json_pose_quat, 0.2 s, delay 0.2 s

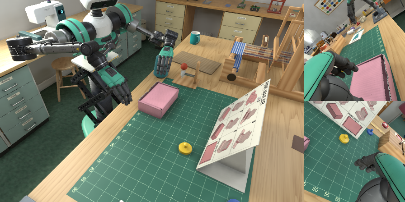R 515 -387 1086, 1 0 -100, 100 2 1, 96, tips 15 -12 123, 21 106 124, 4 106 125, -12 107 121, -28 105 102. L 525 -40 1040, 10 -37 -92, -29 88 -38, 64, tips 14 -9 127, 23 -86 129, 3 -90 129, -14 -90 126, -31 -91 109. Base. Camera 979 -888 1615, -39 66 -64, 85 53 3
{"right": {"position": [0.515, -0.387, 1.086], "rotation": [0.003, 0.702, 0.713, 0.004], "gripper": 0.096, "thumb": [0.015, -0.012, 0.123], "index": [0.021, 0.106, 0.124], "middle": [0.004, 0.106, 0.125], "ring": [-0.012, 0.107, 0.121], "little": [-0.028, 0.105, 0.102]}, "left": {"position": [0.525, -0.040, 1.040], "rotation": [0.023, -0.153, 0.969, -0.193], "gripper": 0.064, "thumb": [0.014, -0.009, 0.127], "index": [0.023, -0.086, 0.129], "middle": [0.003, -0.090, 0.129], "ring": [-0.014, -0.090, 0.126], "little": [-0.031, -0.091, 0.109]}, "base": [0.000, 0.000, 0.000]}

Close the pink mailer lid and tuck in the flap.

{"right": {"thumb": [0.015, -0.012, 0.124], "little": [-0.028, 0.104, 0.102]}, "left": {"position": [0.513, -0.005, 1.078], "gripper": 0.096, "thumb": [0.014, 0.011, 0.123], "index": [0.021, -0.106, 0.125], "middle": [0.004, -0.107, 0.126], "ring": [-0.013, -0.106, 0.122], "little": [-0.028, -0.104, 0.102]}}
